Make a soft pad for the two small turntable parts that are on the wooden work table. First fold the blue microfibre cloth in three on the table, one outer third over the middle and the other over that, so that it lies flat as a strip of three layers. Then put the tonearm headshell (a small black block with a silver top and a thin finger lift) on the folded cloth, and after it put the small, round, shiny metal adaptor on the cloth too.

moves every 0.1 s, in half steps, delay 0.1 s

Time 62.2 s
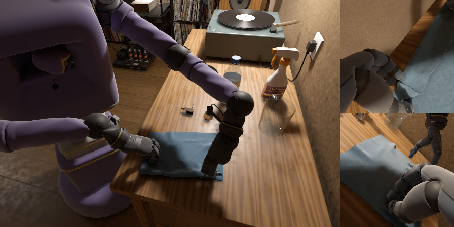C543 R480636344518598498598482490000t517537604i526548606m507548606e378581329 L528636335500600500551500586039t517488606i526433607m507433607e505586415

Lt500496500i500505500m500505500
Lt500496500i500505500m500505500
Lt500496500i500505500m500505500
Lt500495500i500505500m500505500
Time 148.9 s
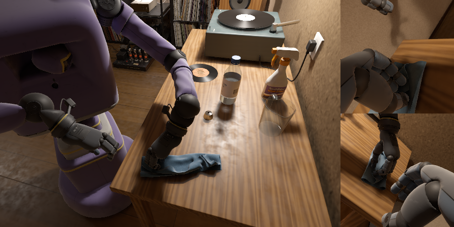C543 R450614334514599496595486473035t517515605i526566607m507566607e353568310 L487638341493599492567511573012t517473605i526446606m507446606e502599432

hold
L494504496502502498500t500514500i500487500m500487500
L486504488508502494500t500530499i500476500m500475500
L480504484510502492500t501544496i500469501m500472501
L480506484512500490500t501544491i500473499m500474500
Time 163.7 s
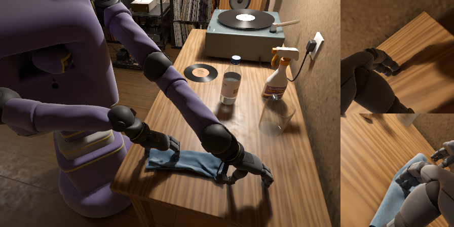C543 R490636348501600500600499496083t517489604i526592607m507592607e393576344 L553638323507600500400507505083t518509605i526408606m507408606e487577388

L498496506t499500500
Lt499500500
hold
L494492506t499501499
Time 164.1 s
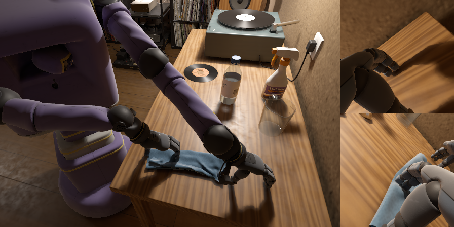C543 R490636348501600500600499496083t517489604i526592607m507592607e393576344 L553638323507600500400507504083t518509605i526408606m507408606e486574385

L496482504
L496472506
L488466512t500501500
L480468520t500501500
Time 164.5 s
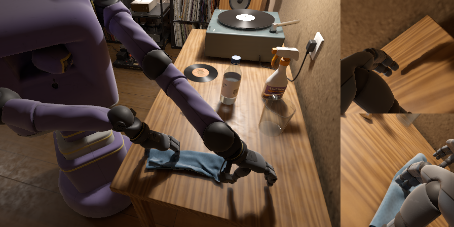C543 R490636348501600500600499496083t517489604i526592607m507592607e393576344 L553634323508600500400508504083t517510604i526408606m507408606e490581391

L474470524
L465478531
L455486539500502502500
L449492545
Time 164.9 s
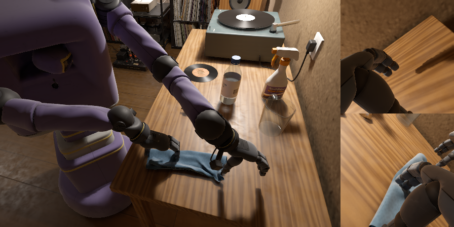C543 R490636348501600500600499496083t517489604i526592607m507592607e393576344 L546630330507600500400507504083t517511604i526408606m507408606e494591404

Ri500499500 L449492545
Rm500499500 L451492543
L453492541
L463494533500500500500
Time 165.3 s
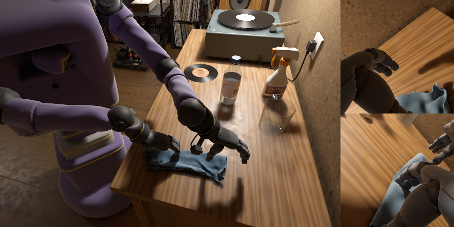C543 R490636348501600500600499496083t517489604i526592606m507592606e393576344 L535629339507600500400507504083t517511604i526408606m507408606e495600415

L474496522
L486496510
hold
hold
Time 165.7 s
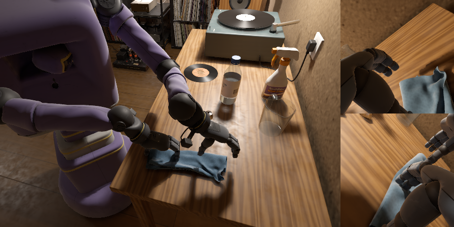C543 R490636348501600500600499496083t517489604i526592606m507592606e393576344 L532629342507600500400507504083t517511604i526408606m507408606e495601418

hold
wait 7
L500508504
L502520506
L502532508
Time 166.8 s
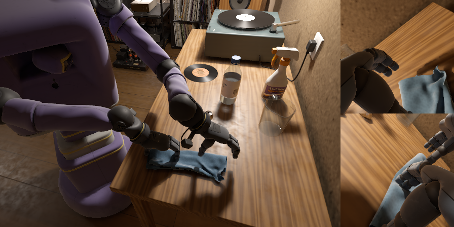C543 R490636348501600500600499496083t517489604i526592606m507592606e393576344 L533632342507600500400507504083t517511604i526408606m507408606e494602418

L502534506e498506508
L500528504
L498516502500500498500
R494500502i500500501m500500501 L496506502
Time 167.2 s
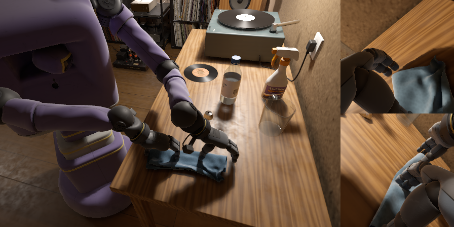C543 R490636348501600500600499496083t517489604i526592606m507592606e393576344 L533638343507600500400507504083t517511604i526408606m507408606e494603420

hold
L498500502
hold
Ri500499500m500499500
hold
L498502500
Ri500499500m500499500
hold
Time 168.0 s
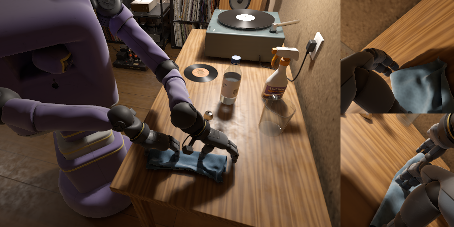C543 R490636348501600499600499496083t517489604i526592607m507592607e393576344 L533638343507600499400507504083t516511604i526408606m507408606e494603420

L496502502
hold
Lt501499499
hold
L498502502
Lt501497501
Lt501495502
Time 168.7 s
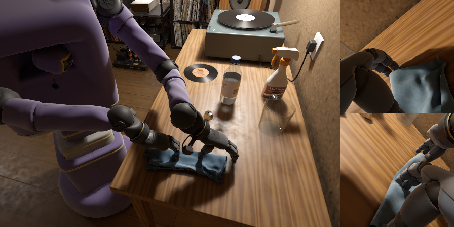C543 R490636348501600499600499496083t517489604i526592607m507592607e393577344 L533638343507600499400507504083t517512603i526408606m507408606e494604420

R496496500i500498500m500498500 Lt502494502
R496494498500500506500 Lt502492503
R494494494500500510500e508502516 Lt502492502
R490496488e504506508
R490498482m500501500e500494498 Lt502494501
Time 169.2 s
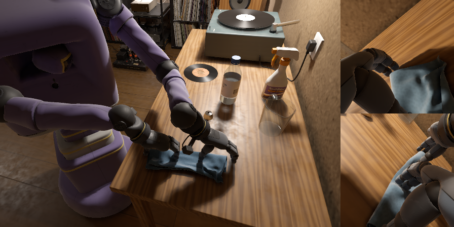C543 R489635347497600500600503496083t517489604i526591606m507591606e394577346 L533638343506600499400506504083t517509604i526408606m507408606e494604420

R490498478500500502500e504474492 Lt501496501
R490498476i500499501e508460490 Lt501498500
R490496478500500500500i500499501e510452492
R488496476500502500500m500499501e508456494
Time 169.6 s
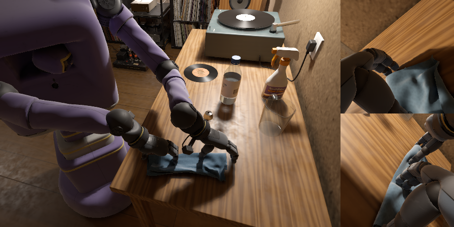C543 R488635342497600500600503497083t517489604i526593606m507593606e395569343 L533638343506600499400506504083t518508604i526408606m507408606e494603420

R490496484i500498501e504476498 Lt501497501
R494498496500502500500
R496498502m500499500 Lt500497501
Ri500498500
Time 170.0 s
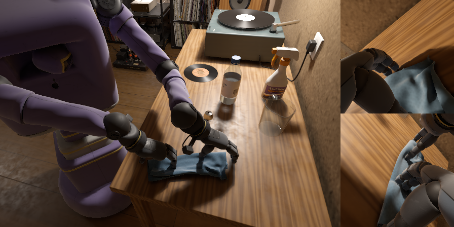C543 R487635340497600500600503495083t517489604i526592607m507592607e396565342 L533638343506600499400507504083t518508604i526408606m507408606e494604420

hold
hold
hold
Ri500499500
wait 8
Lt500497500
hold
hold
Ri500499500
hold
hold
Rm500501500
Lt499497501
hold
Ri500499500
hold
hold
hold
Rm500500501
Rm500500501
Rm500500501
Rm500500499
Rm500500499
R496494502
R494488502500502500500m500500501
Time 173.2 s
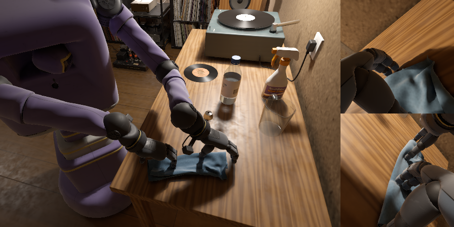C543 R487635340497600500600503495083t517489604i526592606m507592606e395565342 L533638343507600499400507504083t517508604i526408606m507408606e494604420

R492484504502506500500i500500501
R490488506508516500500e492498486
R488494508510526498500e488504482
R486498510512528498500e488504484
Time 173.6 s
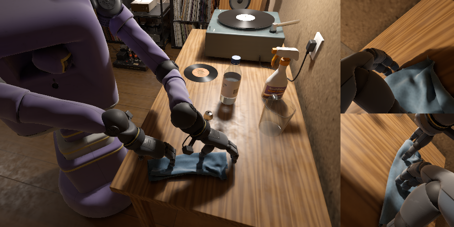C543 R485633341497600505599503484083t517489604i526592607m507592607e394563339 L533638343507600499400507504083t517508604i526408606m507408606e494604420

R486496512512528498500m500500499e488504484
R486498510512528498500i500500499e488508486
R486500508510522498500e488512486
R486502504e488514488
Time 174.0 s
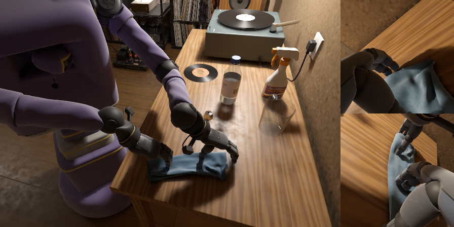C543 R483633343500599513594504466083t517489604i526592606m507592606e391564336 L533638343507600499400507504083t517508604i526408606m507408606e494603420

R488504502e492512492
R492502500e496508498
R494498502500500500500e500506500
hold
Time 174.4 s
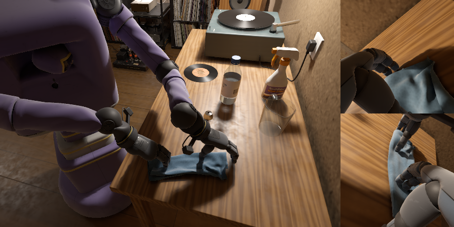C543 R482634343500599514594504465083t517489604i526592606m507592606e390565334 L533638343507600499400507504083t517508604i526408606m507408606e494603420

Lt500497500
R498498502
hold
R498502502
R498506502e498518504 Lt500498501
R498506502e498522504
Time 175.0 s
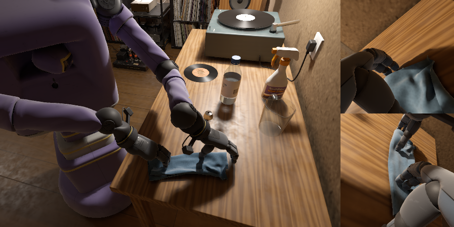C543 R482635344501599514594504465083t517489604i526592606m507592606e390566335 L533638343507600499400507504083t517507604i526408606m507408606e494603420

R496496500e502498502 L498496500500500500500
Rm500500501
hold
hold
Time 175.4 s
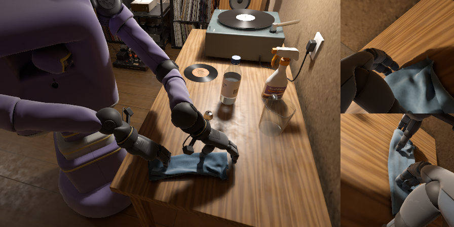C543 R482635344501599514594504465083t517489604i526592606m507592606e390565335 L533638343506600499400506504083t517506605i526408606m507408606e494603420

hold
L498498502
hold
hold
hold
Lt501499500
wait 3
R496496500
R496494498e496510498 Lt500499500
R494494492e494514496
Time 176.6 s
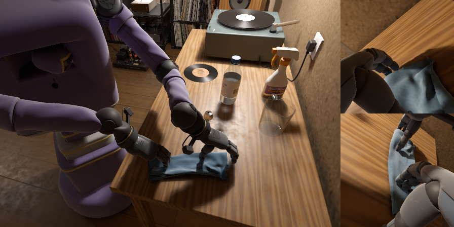C543 R482634343501599514594504465083t517489604i526592606m507592606e389566334 L533638343506600499400506504083t518506604i526408606m507408606e494603420

R492496486e492516494
R492496482e492514494
R492496478e492514494
R490498476e490514492
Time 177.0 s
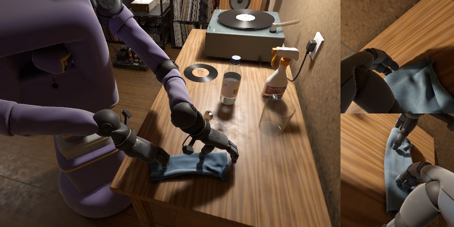C543 R481634340500599514594504465083t517489604i526592606m507592606e387568332 L533638343506600499400506504082t518506604i526408606m507408606e494603420

R486498476e488514490
R486498480e488514492
R488496484e490512494
hold
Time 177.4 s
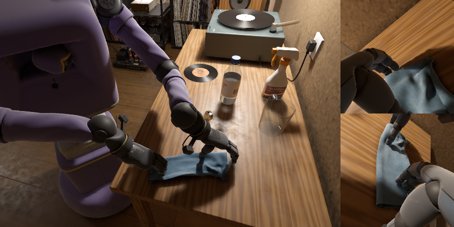C543 R479634335501599514594504465083t517489604i526592606m507592606e384571330 L533638343506600499400506504082t518506604i526408606m507408606e494603420

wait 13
Lt499499500
hold
hold
hold
hold
hold
hold
hold
hold
hold
hold
hold
Lt500499500
hold
hold
R496498494
R492498488e496512498
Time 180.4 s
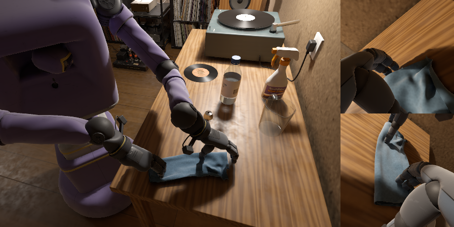C543 R479634334501599514594504465083t517489604i526592606m507592606e384571330 L533638343506600499400506504082t517506604i526408606m507408606e494603420

R490498482e492516496
R490500480e492516498 Lt500499501
R492500480e494514500
R490498480e494514498
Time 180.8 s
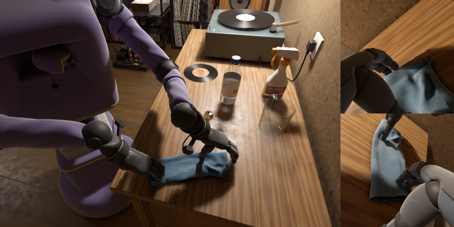C543 R477634330501599514594504465083t517489604i526592606m507592606e382574329 L533638343506600499400506504082t517506604i526408606m507408606e494603420

R490498478e494512498
R490498480e494512500
R490498484
R490496488
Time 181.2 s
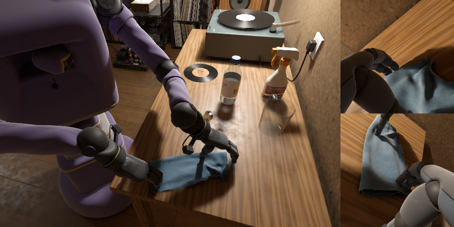C543 R476635326501599514594504465083t517489604i526592606m507592606e380575328 L533638343506600499400506504082t517506605i526408606m507408606e494603420

R492498492
hold
hold
hold
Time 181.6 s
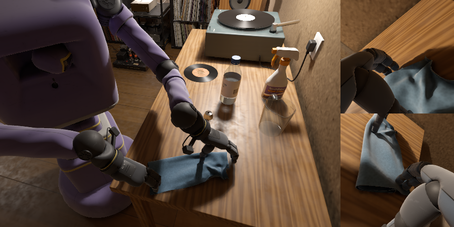C543 R475635324501599514594504465083t517489604i526592606m507592606e379576327 L533638343506600499400506504082t518506605i526408606m507408606e494603420

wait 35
R498486502
R498478506
R502480520494500502500
R505488536490498502500
R505494546488496502500
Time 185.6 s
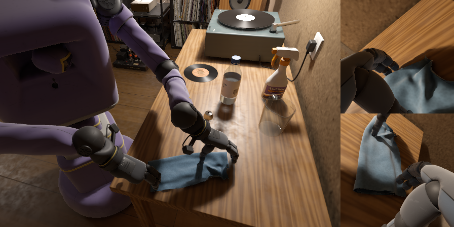C543 R476632327500599511594504465083t517489604i526592606m507592606e380573327 L533638343506600499400506504082t517506605i526408606m507408606e494603420

R503496542488496502500e514506514
R503504540488496502500e512518518
R503510534490498502500e512520520
R500514522
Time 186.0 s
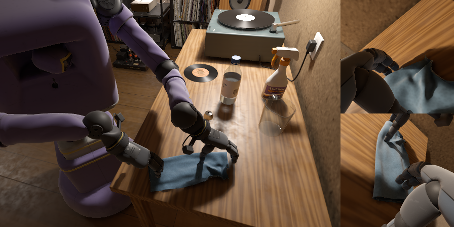C543 R477633335498600502594503467083t517489604i526592606m507592606e383576330 L533638343506600499400506504082t517506605i526408606m507408606e494603420

R498512510
R496508502
hold
hold
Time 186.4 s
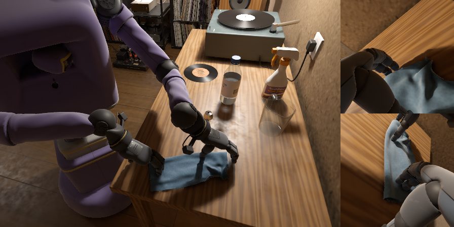C543 R477635337498600501594503467083t517489604i526592606m507592606e383577331 L533638343506600499400506504082t518506605i526408606m507408606e494603420

hold
hold
hold
hold
R496500502 L498500500
hold
hold
R498500500 L498500502
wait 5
R496500504 L498500500500502498500
R494500510500506502500 L498502498500506498500
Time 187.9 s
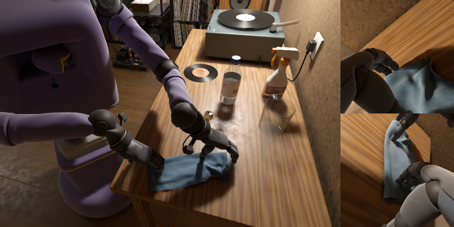C543 R477635337498600501594502467083t517489604i526592606m507592606e383577331 L533638343506600499400506505082t517506605i526408606m507408606e494603420

R494500520500512502500 L498502498500512498500t501499500
R495500530500516500500i500499500 L496502496500516498500t501499500
R497500534500520500500 L496500494500520498500
R497500538500522500500 L496500492500522500500
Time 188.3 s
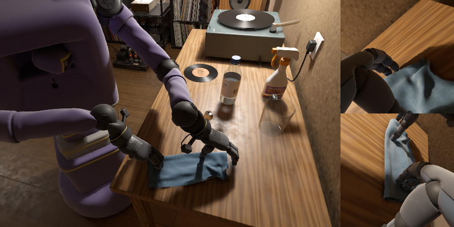C543 R476635342498600501590502457083t517489604i526593606m507593606e384578333 L533638342506600499401506516082t518506604i526408606m507408606e495603421

R499500540500522502500 L496502492500524500500
R499500540500524502500m500499501 L494500492500524498500
R501500540500524500500i500498501m500498501 L494500494500524498500
R503500538500524500500 L494502492500524498500
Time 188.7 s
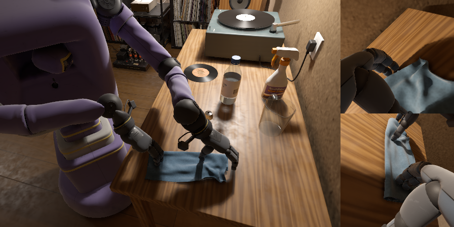C543 R477635350498600501581502442083t517489604i526593606m507593606e388579338 L532638340506600498406506532083t518506604i526408606m507408606e496603424

R505500536500522500500 L494502494500524498500
R505500534500520500500 L494502494500520498500
R502500526502514502500 L494502496500516498500
R500500514502508502500
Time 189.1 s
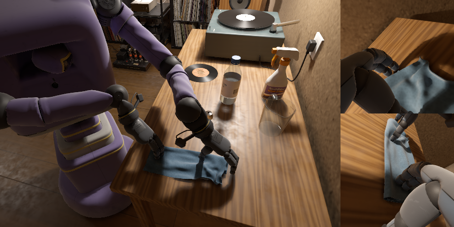C543 R478636356498600501572502431083t517489604i526592607m507592607e392579344 L532638338505600497411506546083t518507604i526408606m507408606e498602425

Lt499498500
Ri500498500m500498500
hold
hold
Ri500499500m500499500 Lt498499500
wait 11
Lt498499500
hold
hold
hold
Lt497499500
hold
hold
hold
hold
hold
Lt498498500
hold
Lt499499500
Rt500507502i500494501m500494501 L498500502t499493503i500505500m500505500
R498488502t500517501i500487500m500487500 L498494502t500482503i500512500m500512500
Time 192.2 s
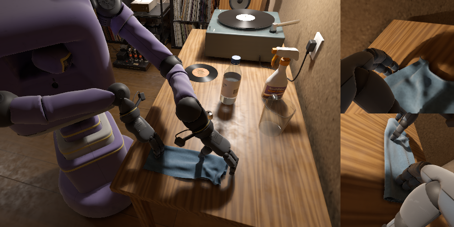C543 R478636357498600502571503430083t517489604i526592606m507592606e392579344 L532638338505600497412506547083t517506604i526408606m507408606e498602426

R498476500t500516501 L498486502t500483502i500512500m500512500
R500464490500496500500t500512500i500489500m500489500 L498474500t500488500i500512500m500512500
R502460480500490500500t500511500i500488500m500488500 L496464496498500500500t500494499i500512500m500512500
R503470468500478498500t500507500i500488500m500488500 L490464488498496500500t500494499i500512500m500512500
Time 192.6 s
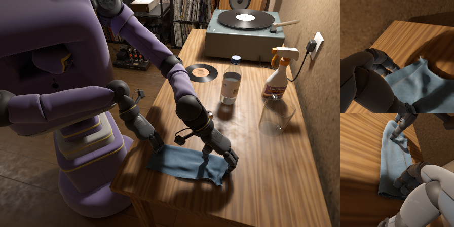C543 R479631355498600502573503431057t517506606i526578607m507578607e392576342 L532635338506600497412506547053t517491606i526422607m507422607e498601425

R507482462500468498500t500507500i500489500m500489500 L486472478500492500500t500492500i500512500m500512500
R509490454500464500500t500509499i500497499m500500499 L483480470500488500500t500497500i500503500m500501500
R509490450500464498500t500502500i500497500m500497500 L481486468500488500500t501485498i500510498m500505499
R509490448500464498500t500506499i500494499m500496499 L481490468500488500500t500498500i500504500m500504500
